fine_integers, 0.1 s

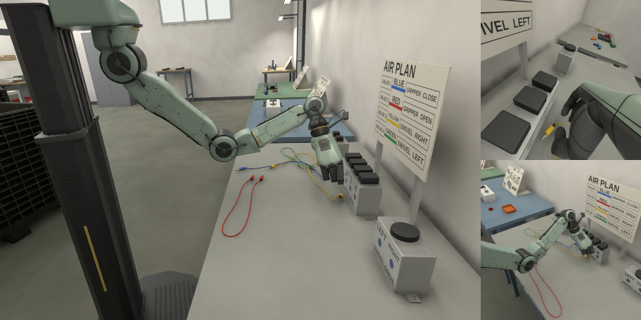R 731 -200 890, 34 8 -94, -35 -92 -20, 13, tips 19 34 129, 23 80 130, 8 53 89, -13 48 79. Base. Camera 199 -975 1343, 21 90 -38, 97 -25 -5
73083,-19963,89003,-28996,5759,-4898,1307,1920,3388,12925,2315,7957,13006,826,5254,8940,-1346,4831,7886,0,0,0

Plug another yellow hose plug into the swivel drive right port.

70635,-15778,90435,-30258,3144,-3865,1446,2220,3288,12825,2315,7957,13106,825,5274,9004,-1342,4793,7948,9,0,1
